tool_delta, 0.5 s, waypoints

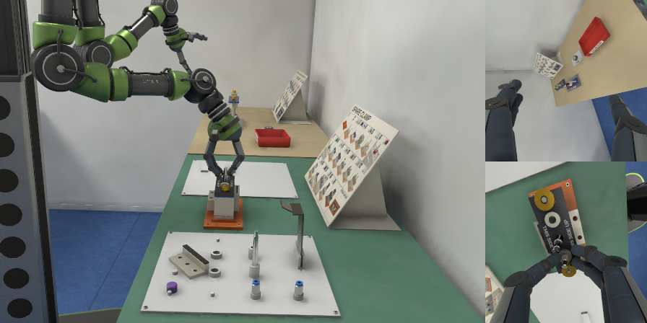R -37 363 1149, 1 100 0, -98 1 18, 15, tips 0 -17 146, 12 16 146, -12 15 146. L -182 93 1804, 55 50 67, -32 87 -38, 126, tips 0 75 145, 12 -74 147, -12 -74 147. Base. Camera 1282, 1 28 96, 100 -4 0

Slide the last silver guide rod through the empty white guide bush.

R500500467499500500501t500500500m500501500 L500500500500500500500 B500500500
